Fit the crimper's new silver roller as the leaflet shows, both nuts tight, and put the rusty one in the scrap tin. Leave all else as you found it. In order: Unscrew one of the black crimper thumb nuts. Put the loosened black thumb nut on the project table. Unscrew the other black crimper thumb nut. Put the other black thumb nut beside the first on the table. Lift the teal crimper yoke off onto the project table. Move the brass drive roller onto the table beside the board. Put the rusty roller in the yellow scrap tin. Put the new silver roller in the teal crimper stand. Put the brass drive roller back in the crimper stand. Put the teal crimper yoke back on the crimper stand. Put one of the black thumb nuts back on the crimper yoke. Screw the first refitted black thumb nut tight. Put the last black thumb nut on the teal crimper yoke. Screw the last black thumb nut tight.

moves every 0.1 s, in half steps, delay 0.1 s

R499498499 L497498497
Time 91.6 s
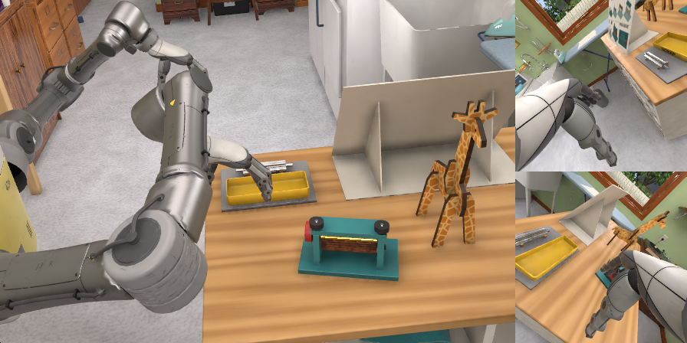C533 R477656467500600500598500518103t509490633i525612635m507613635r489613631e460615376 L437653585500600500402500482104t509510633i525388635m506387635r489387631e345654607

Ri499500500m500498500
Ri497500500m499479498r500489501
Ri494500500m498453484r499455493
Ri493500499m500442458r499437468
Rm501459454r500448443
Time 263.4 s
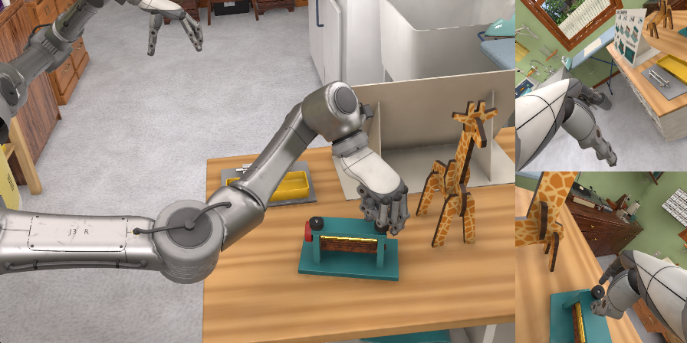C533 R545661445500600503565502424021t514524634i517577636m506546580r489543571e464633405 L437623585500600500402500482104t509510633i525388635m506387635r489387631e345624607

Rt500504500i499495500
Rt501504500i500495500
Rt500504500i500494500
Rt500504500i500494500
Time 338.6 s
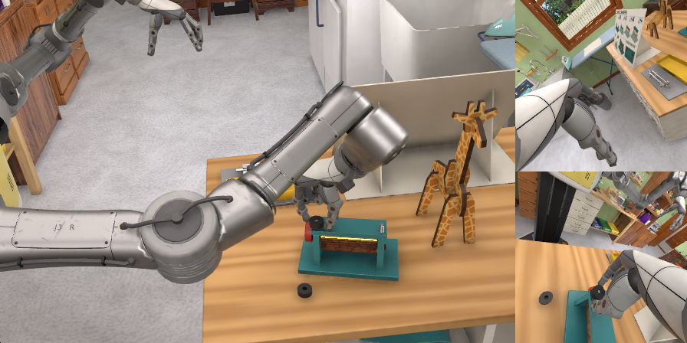C533 R516662451498600501423498563023t514523634i517577635m507548569r489546563e466619391 L437623585500600500402500482104t509510633i525388635m506387635r489387631e345625607

Rt499495500m500499508r500499506
Rt500499500i500503500m500501505r500499505
Rr500499504
hold
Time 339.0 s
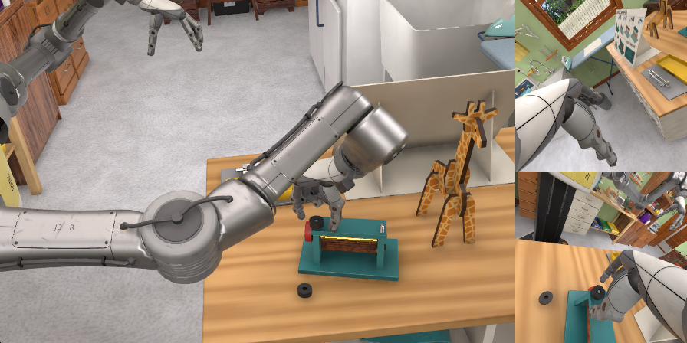C533 R516662451498600501423498563033t513516634i517585635m507547579r489544570e466619391 L437623585500600500402500482104t509510633i525388635m506387635r489387631e345625607

Rm500500501
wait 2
R497498497500514500500
R497498497500538500500
R497498494500554500500
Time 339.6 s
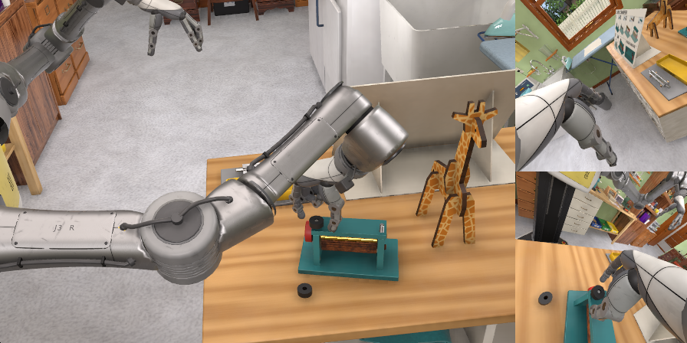C533 R516662451498600500428499569033t513517634i516585635m507547580r489544571e465620387 L437623586500600500402500482104t509510633i525388635m506387635r489387631e345625607

R497498494501560499500
R499498496501564499500
R499498496503564500500
R497498497503564500500
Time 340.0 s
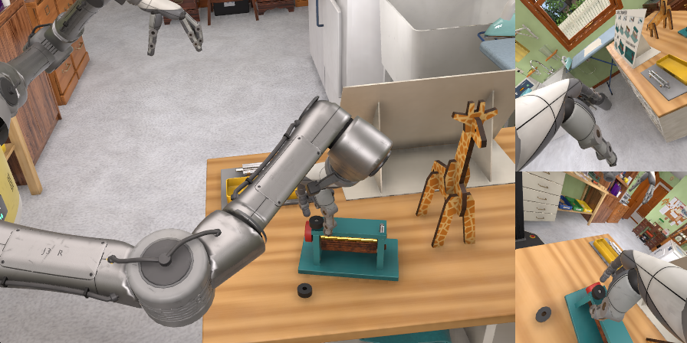C533 R516662450499600500464500593033t513517634i516585635m507547580r489544571e462624371 L437623585500600500402500482104t509510633i525388635m506387635r489387631e345625607

R497498497501564499500
R497498497501564499500
R497498497501564499500
R497498497501564499500
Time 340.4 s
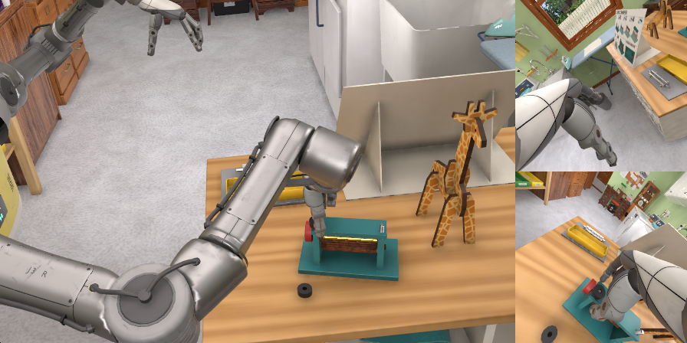C533 R516662450499600500510500599033t513517634i516585635m507547580r489544571e458625359 L437623585500600500402500482104t509510633i525388635m506387635r489387631e345625607

R499498499501564499500
R499498499501562499500
R497500497501562499500
R497498497501564499500
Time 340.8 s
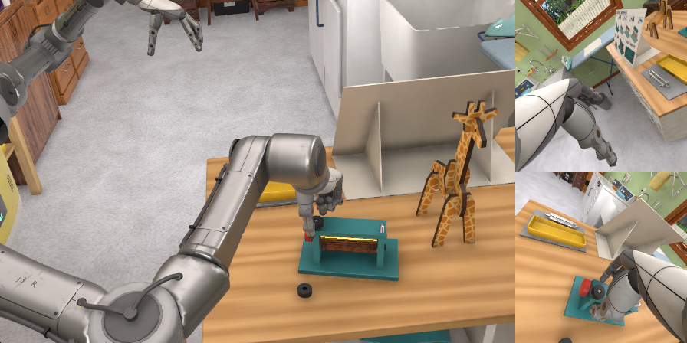C533 R516662450500600501553500584033t513517634i516585635m507547580r489544571e456627355 L437623585500600500402500482104t509510633i525388635m506387635r489387631e345625607

R499498499501564499500
R499498499499562499500
R499500499499562499500
R497500500499564499500
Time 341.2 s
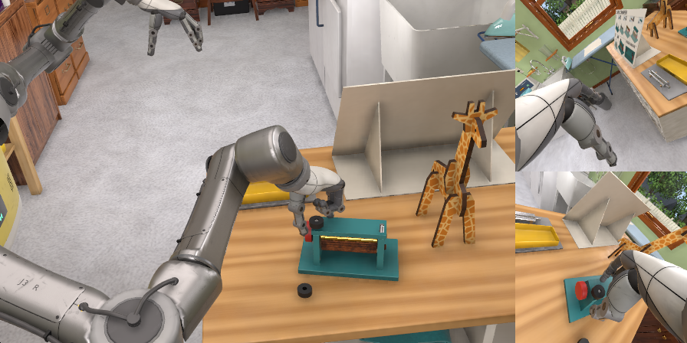C533 R516662450500600501586499552033t513517634i516585635m507547580r489544571e457630358 L437623585500600500402500482104t509510633i525388635m506387635r489387631e345625607

R499500499499564499500
R499498499499562499500
R499498499497564500500
R499498499497564500500
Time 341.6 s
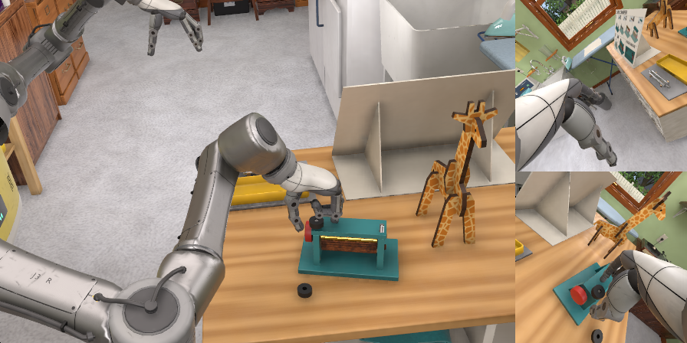C533 R516662450501600501600498508033t513517634i516585635m507547580r489544571e460632367 L437623585500600500402500482104t509510633i525388635m506387635r489387631e345624607

R499498501497564500500
R497498497500478500500
hold
hold
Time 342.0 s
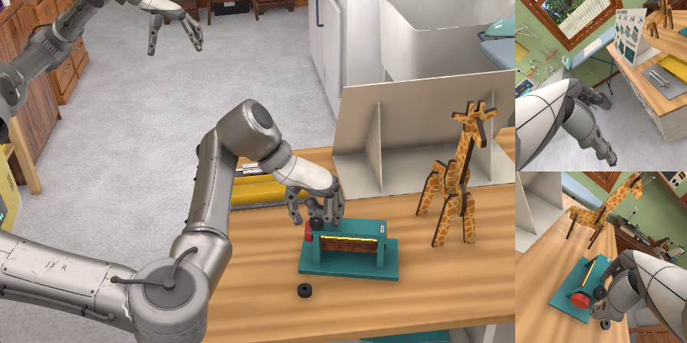C533 R516662450501600501600499497033t513517634i516585635m507547580r489544571e460633368 L437624586499600500402499482104t509510633i525388635m506387635r489387631e345625607

hold
hold
R500500500500498500500t499496500i500503500
R500500497500494500500t499493500i500507500
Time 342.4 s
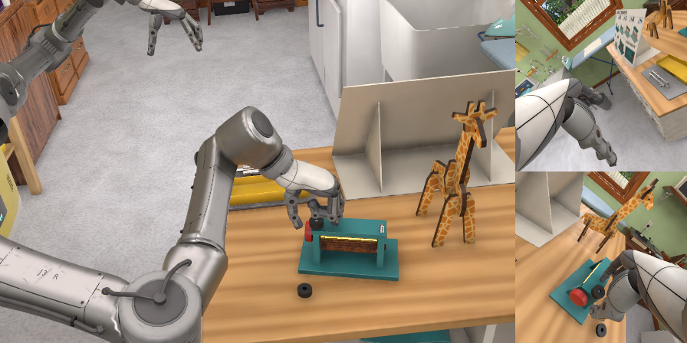C533 R516662450501600501600499500033t513517634i516585635m507547580r489544571e460633368 L437623586500600500402500482104t509510633i525388635m506387635r489387631e345625607

R499498496500492500500t498490500i500510500
R497498497500490500500t499491500i500509500
R497498497500492500500t499494500i500506500
R497498497501492499500
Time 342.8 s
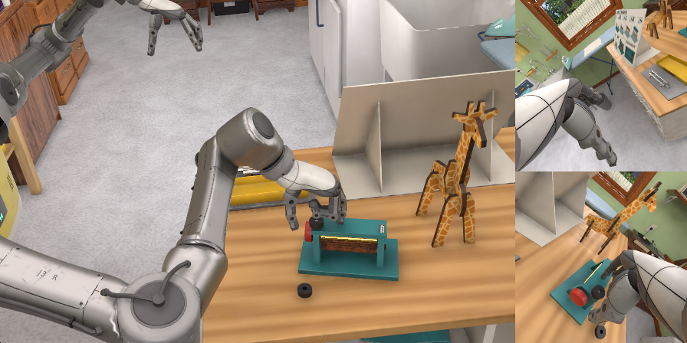C533 R516662450501600501600499506049t511506634i516596635m507547580r489544571e459633366 L437623585500600500402500482104t509510633i525388635m506387635r489387631e345625607

R497496497501492499500
R499498496500492500500e500492494
R500498497501492501500
hold
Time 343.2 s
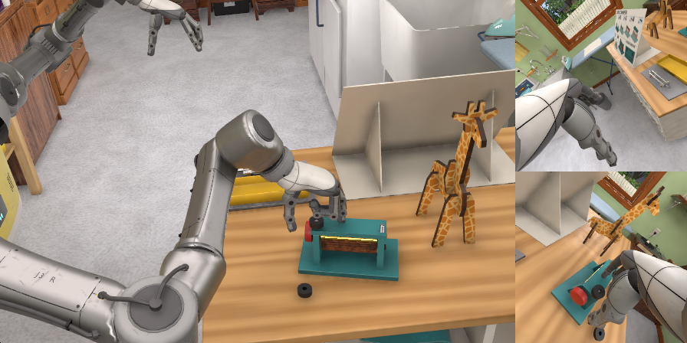C533 R516662450501600501599498511051t511505634i516598635m507547580r489544571e459632364 L437623585500600500402500482104t509510633i525388635m506387635r489387631e345625607

R499498499500498500500
hold
hold
hold
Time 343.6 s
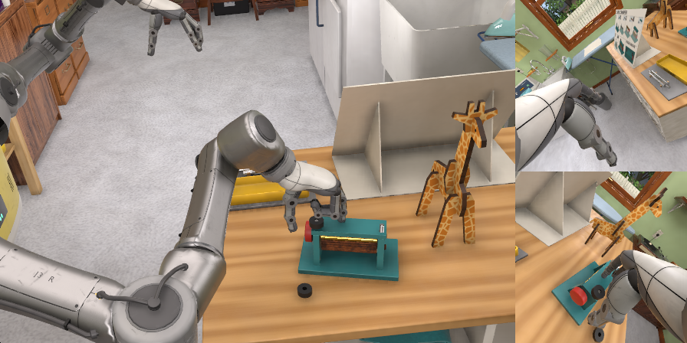C533 R516662450501600501599499513051t511505634i516598635m507547580r489544571e459632364 L437623585500600500402500482104t509510633i525388635m506387635r489387631e345625607

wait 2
R497498497500510500500
R497498497500528500500
R499498499500544500500
R499500499500550500500
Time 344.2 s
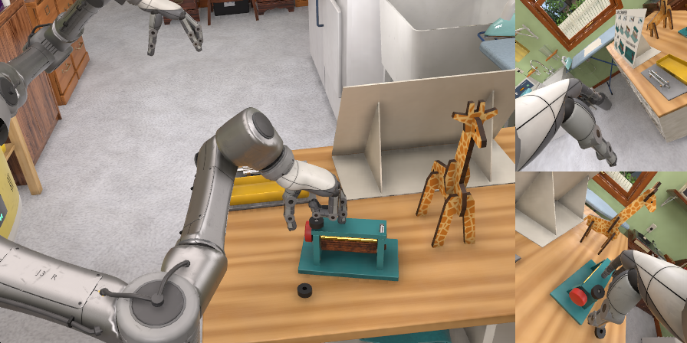C533 R516662450501600501600499495051t511505634i516598635m507547580r489544571e460633369 L437623585500600500402500482104t509510633i525388635m506387635r489387631e345625607

R497500500500550500500
R499500499499550499500
R499498499499550499500
R499498499499550501500
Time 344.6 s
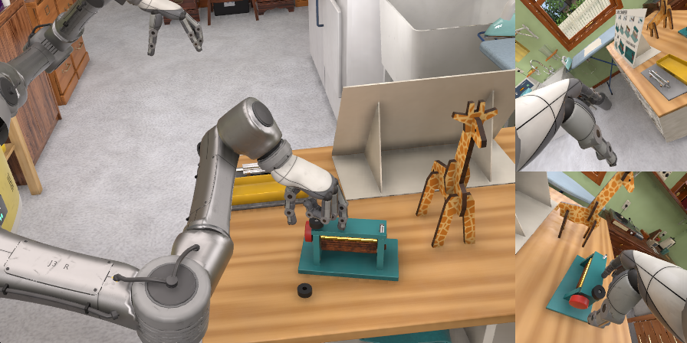C533 R516662450502600501592499460051t511505634i516598635m507547580r489544571e462635379 L437623585500600500402500482104t509510633i525388635m506387635r489387631e345624607

R497498500499550501500
R496498499497540500500
R497496497499522499500
hold
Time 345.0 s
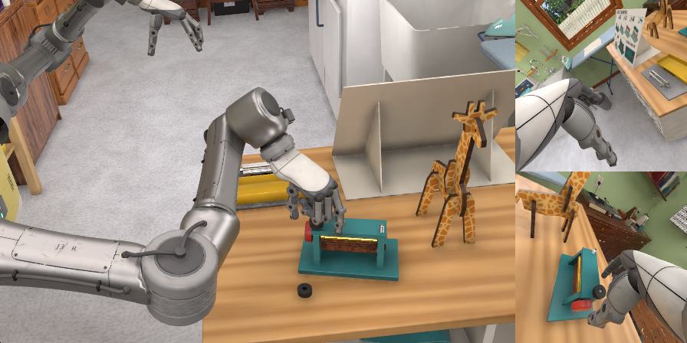C533 R516662450502600500577498436051t511505634i516598635m507547580r489544571e464629385 L437623586500600500402500482104t509510633i525388635m506387635r489387631e345624607

R499498496
hold
hold
hold
hold
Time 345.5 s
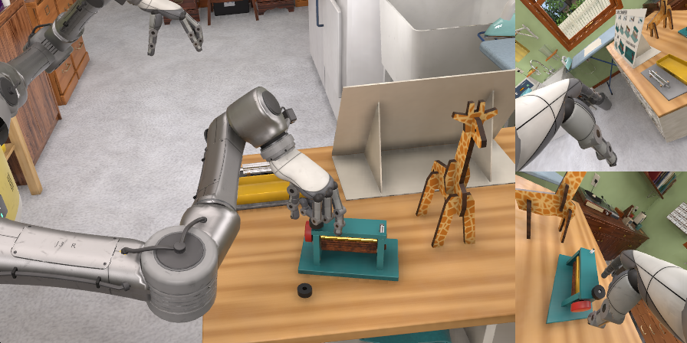C533 R516662450502600500577499436051t511505634i516598635m507547580r489544571e464629385 L437623585500600500402500482104t509510633i525388635m506387635r489387631e345624607

Ri500499500
Rt501504500i500495500
hold
Rt501504500i500495500
Rt501504500i500495500
Rt501504500i500495500
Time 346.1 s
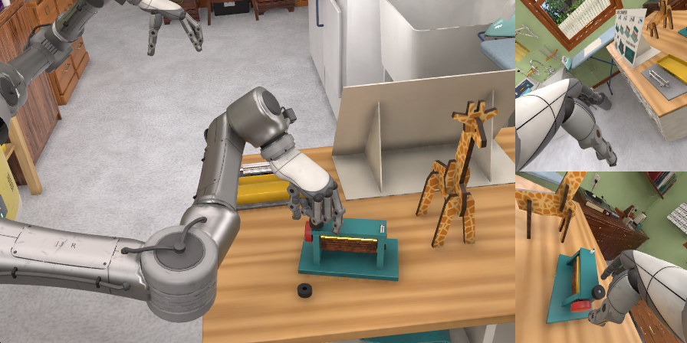C533 R516662450502600500577499436043t512509634i516591635m507547580r489544571e464629385 L437623585500600500402500482104t509510633i525388635m506387635r489387631e345624607

Ri500495500
Rt501503500i500495500
Ri500495500
Rt501503500i500495500
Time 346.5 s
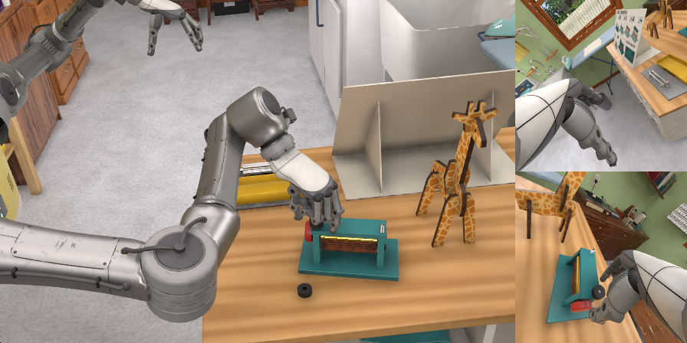C533 R516662450502600500577499436036t512513634i516585635m507547580r489544571e464629385 L437623585500600500402500482104t509510633i525388635m506387635r489387631e345624607

Ri500495500
Rt500502500i500495500
Rt501503500i500495500
Ri500495500
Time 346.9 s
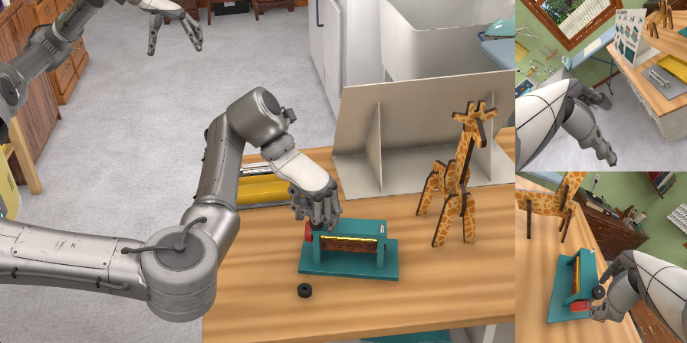C533 R516662450502600500577499436031t513516634i516579635m507547580r489544571e464629385 L437623585500600500402500482104t509510633i525388635m506387635r489387631e345624607

Rt501504500i500495500
Rt501504500i500495500
Rt501504500i500495500
Rt501504500i500495500
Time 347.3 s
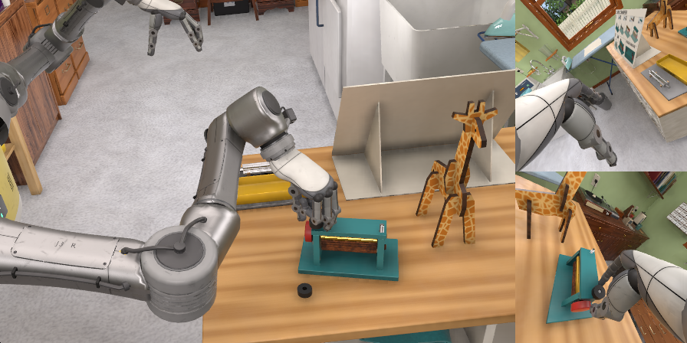C533 R516662450502600500577499436023t514520634i517573636m507547580r489544571e464629385 L437623585500600500402500482104t509510633i525388635m506387635r489387631e345624607

Rt501504500i500495500
Rt501504500i500494500
Rt501504500i500500499
Rt501504500i500500499
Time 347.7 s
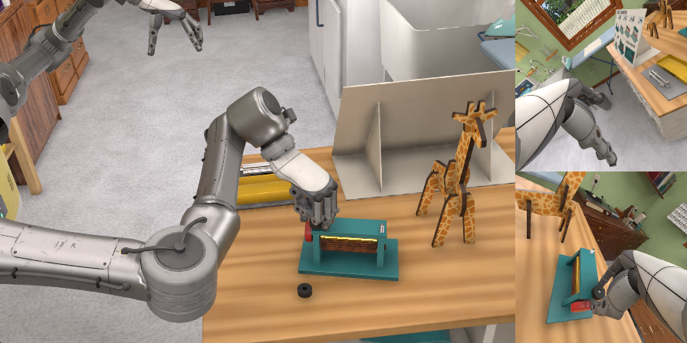C533 R516662450502600500577499436017t514525634i516570636m507547580r489544571e464629385 L437623585500600500402500482104t509510633i525388635m506387635r489387631e345624607

R497498497t501504500
Rt501504500i499500500
Rt501504500
hold
Ri501496499
Rt501508498i502490498m500500497r500500497
Rt501513497i502486496
Rt501513496m500500496r500500497
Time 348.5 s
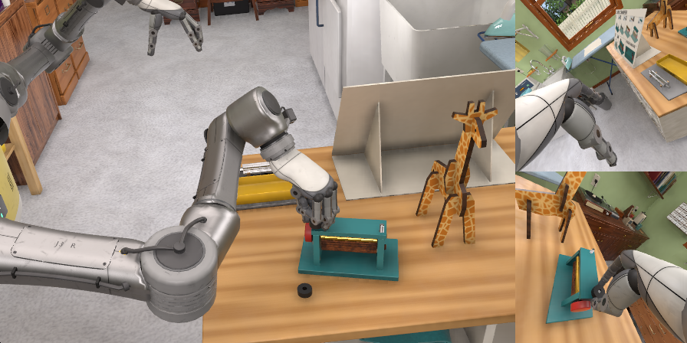C533 R516662450502600500577499436012t515530634i517569635m507547579r489544570e464629385 L437623585500600500402500482104t509510633i525388635m506387635r489387631e345624607

Rt501514497i502486496m500500497r500500497
Rt501514496m500500497r500500497
Rt501514497m500500497r500500497
Rt501514496m500500497r500500497
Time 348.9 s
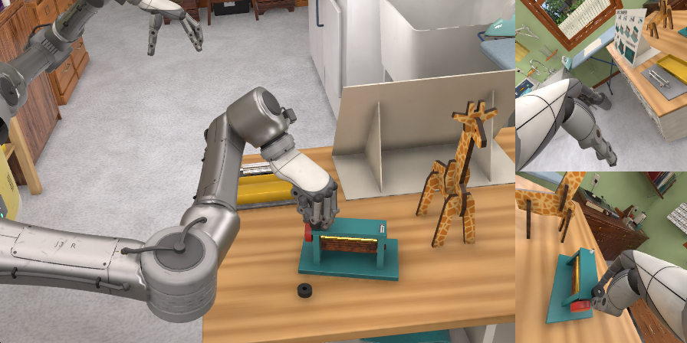C533 R516662450502600500577499436011t515531634i517569635m507548575r489544566e464629385 L437623585500600500402500482104t509510633i525388635m506387635r489387631e345624607

Rt501514497m500500497r500501497
Rt501514496m500500497r500501497
Rt501514496m500500497
Rt501514496m500500497r500501498
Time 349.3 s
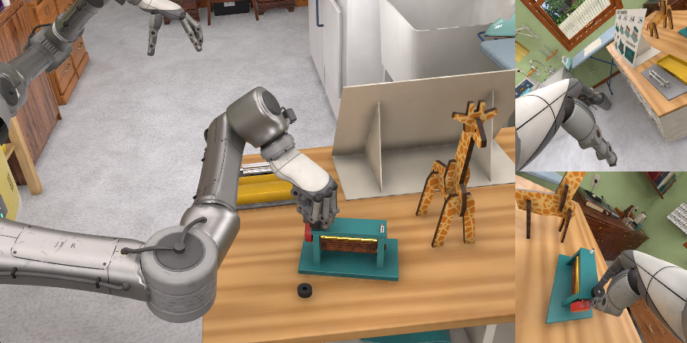C533 R516662450502600500577499436011t515531634i517569635m507548571r489545562e464629385 L437623585500600500402500482104t509510633i525388635m506387635r489387631e345624607

R499498499500496500500t501513497m500501497
R499498499500470500500t501513497r499501499
R500498497500438500500t501513497
R499498496501422501500t501513497
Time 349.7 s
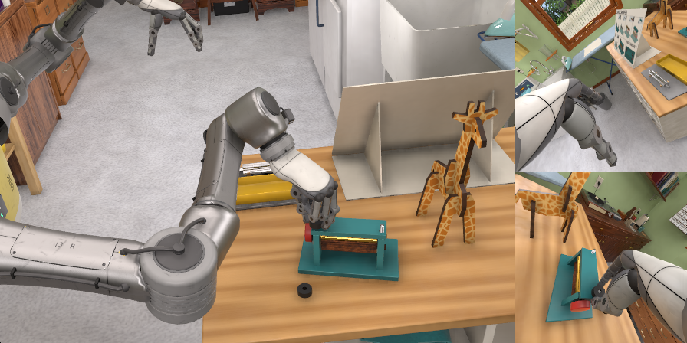C533 R516662450502600500586499448011t515531634i517569635m507549568r489546560e463628379 L437623585500600500402500482104t509510633i525388635m506387635r489387631e345625607

R499498496501420501500t501514496r500501500
R499498499503422500500t501514496
R497498497503422500500t501514496
R497498497503422500500t501514496
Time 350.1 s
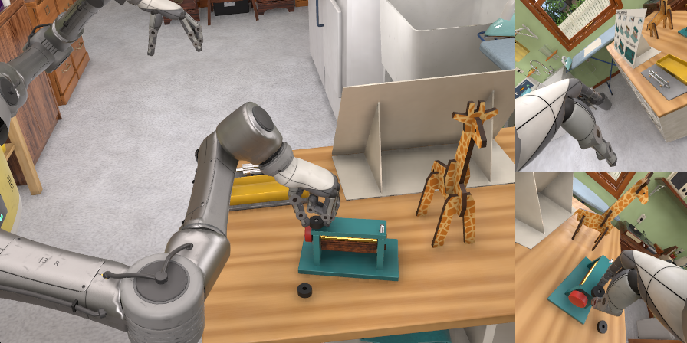C533 R516662450501600500600499503011t515531634i517569635m507549567r489547560e460627364 L437623585500600500402500482104t509510633i525388635m506387635r489387631e345625607

R500498497503420500500t501513497
R500498497503418500500t501513497
R499498496503424500500t501514496
R499498496503432500500t501514496
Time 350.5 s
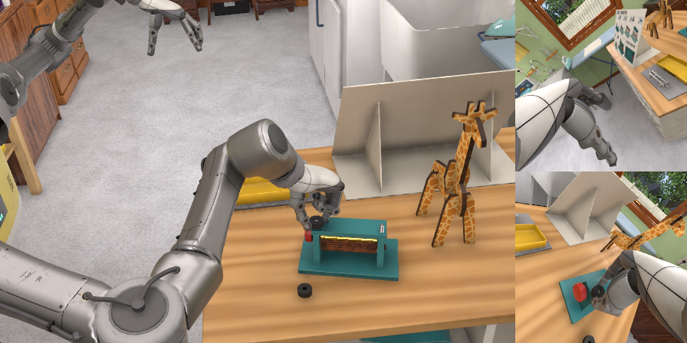C533 R516662450500600500582499558012t515531634i517569635m507549567r489547560e456625355 L437623585500600500402500482104t509510633i525388635m506387635r489387631e345625607

R499498499504436501500t501513496
R499498499503438503500t501513497
R500498497501438501500t501513497
R497498497500436500500t501514497
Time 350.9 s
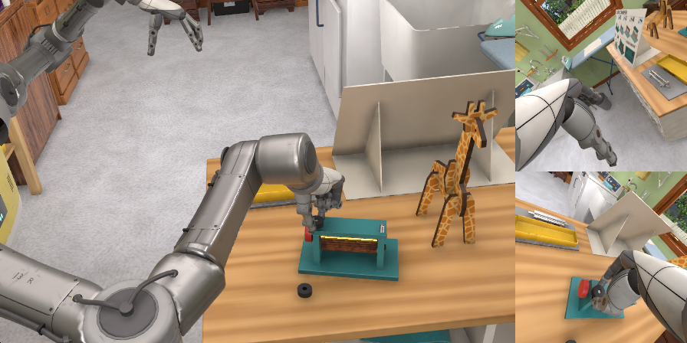C533 R516662450499600501546499589011t515531634i517569635m507549567r489547560e457622355 L437623585500600500402500482104t509510633i525388635m506387635r489387631e345625607

R497498497500436500500t501514496
R499498499501436501500t501513496
R500498497501434501500t501513496
R499498499500432500500t501513497
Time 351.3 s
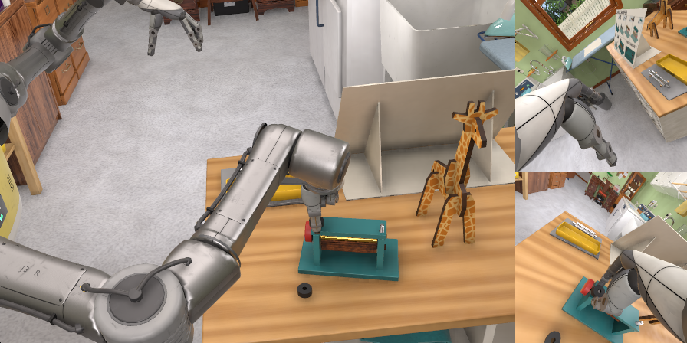C533 R516662451499600502501498600011t515531634i517569635m507549567r489547560e460622363 L437623585500600500402500482104t509510633i525388635m506387635r489387631e345625607

R499498499500432500500t501513497
R499498499499434501500t501513497
R499498499499436501500t501513496
R497498497497436500500t501513496
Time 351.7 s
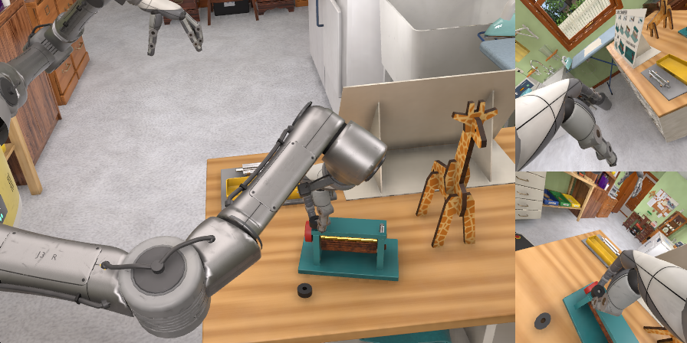C533 R516662451498600502454498589011t515531634i517569635m507549567r489547560e464621378 L437623585500600500402500482104t509510633i525388635m506387635r489387631e345625607

R497498497497438500500t501513496
R497498497497450500500t501513497
R497498497497474500500t501513497
Rt501513497
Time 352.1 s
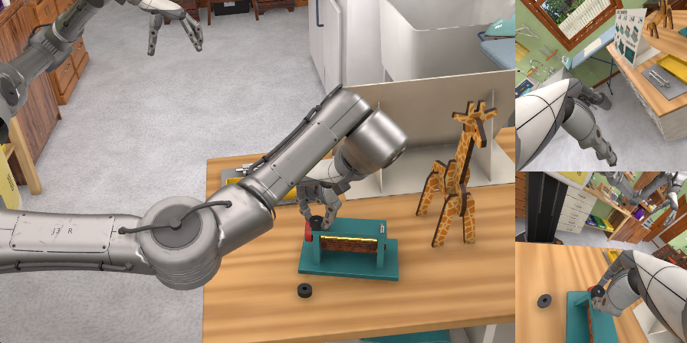C533 R516662451498600501424497564011t515531634i517569635m507549567r489547560e466618391 L437623586500600500402500482104t509510633i525388635m506387635r489387631e345625607

Rt501513497
Rt501513497
R497498497500500500500t501513497
Rt501513496
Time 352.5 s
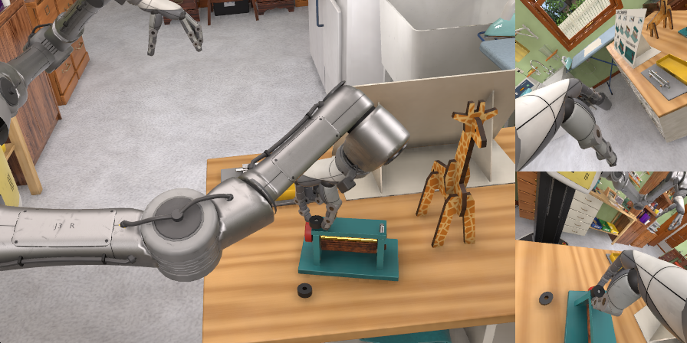C533 R516662451497600500423498564011t515531634i517569635m507549567r489547560e466618392 L437623585500600500402500482104t509510633i525388635m506387635r489387631e345624607

Rt501514496
R499496499t501514496
Rt501513497
R496496499t501513497
R497498497t501513497
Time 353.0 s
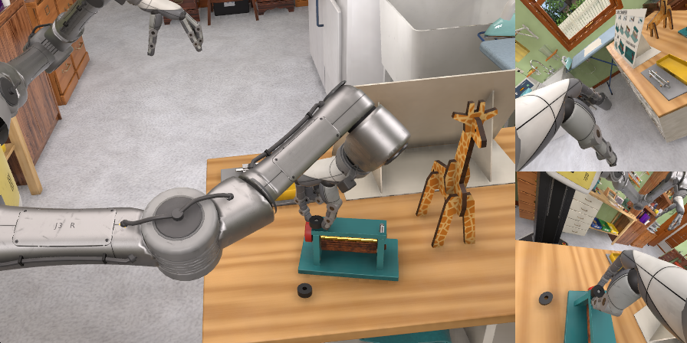C533 R516662451497600500423498564011t515531634i517569635m507549567r489547560e466618392 L437623585500600500402500482104t509510633i525388635m506387635r489387631e345625607

Rt501514496
Rt501513496
Rt501513496
Rt501513497
Rt501513497
Rt501513497
Rt501513497
Rt501513496
Rt501513496
Rt501513496
Rt501513497
Rt501513497
Rt501513497
Rt501513497
Rt501513497
Rt501513497
Rt501513496
Rt501513496
Rt501513496
Rt501507498i501493498
Rt500500501i500499500
Rt500499500i500501500
hold
Rt500499500i500501500
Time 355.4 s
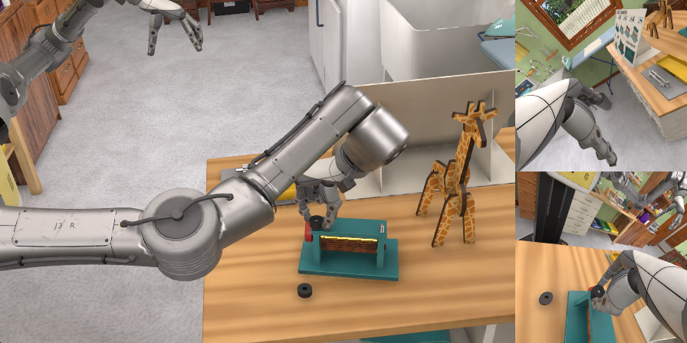C533 R516662451497600500423498564015t515529634i517571636m507549567r489547560e466618392 L437623585500600500402500482104t509510633i525388635m506387635r489387631e345625607

Rt500499500
Rt499495500i500505500m500500501
Rt499493500i500508500m500499506r500498505
Rt499490500i500511500r500499505
Rt499490500i500511500m500500506r500499506
Rt498489500i499511500m500500506r500499505
